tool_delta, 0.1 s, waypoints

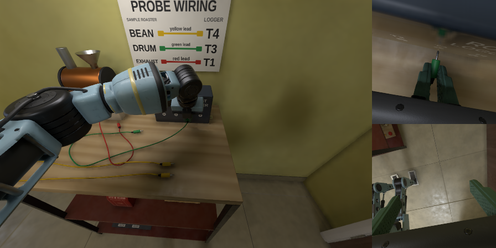R 448 199 22, 0 100 0, 100 0 -7, 110. L 8 331 423, 2 93 37, 100 0 -7, 11. Base. Head 4 40. Camera 390, 0 65 76, 100 0 0

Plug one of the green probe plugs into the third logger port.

L509499504500500500489 B500500500 E496500
